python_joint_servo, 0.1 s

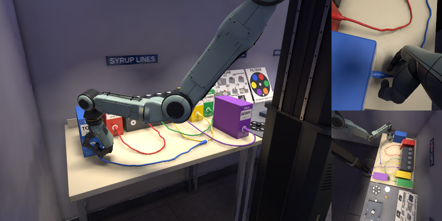R joints 28 28 68 -8 -94 161, 603 -328 894, 55 -21 -81, -82 5 -57, 14, tips 22 33 129, 23 80 131, 8 52 90, -14 49 80. Torso joints 780. Base. Camera 454 520 1364, -19 -92 -33, -98 21 -1
arm.servo_j([0.490, 0.486, 1.179, -0.145, -1.642, 2.804])
arm.gripper.move(0.014)
arm.move_thumb(0.022, 0.033, 0.129)
arm.move_index(0.023, 0.080, 0.131)
arm.move_middle(0.008, 0.052, 0.090)
arm.move_ring(-0.014, 0.049, 0.080)
torso.move(0.780)
base.move(0.000, 0.000, 0.000)

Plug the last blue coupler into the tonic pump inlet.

arm.servo_j([0.490, 0.477, 1.208, -0.146, -1.661, 2.801])
arm.move_middle(0.008, 0.052, 0.089)
arm.move_ring(-0.014, 0.048, 0.080)
